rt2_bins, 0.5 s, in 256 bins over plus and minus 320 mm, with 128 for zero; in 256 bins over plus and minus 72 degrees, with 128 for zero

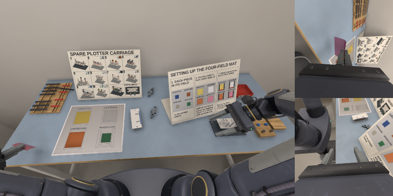R 294 -305 170, -1 73 -68, 100 0 -1, 65. L 272 535 98, 77 -25 -58, 55 -18 81, 2. Base. Head -3 50. Camera 48 -4 664, 64 -3 -77, -5 -100 0

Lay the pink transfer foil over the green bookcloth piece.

0 128 128 128 128 128 128 105 137 82 128 127 128 88 242 128 128 128 128 128
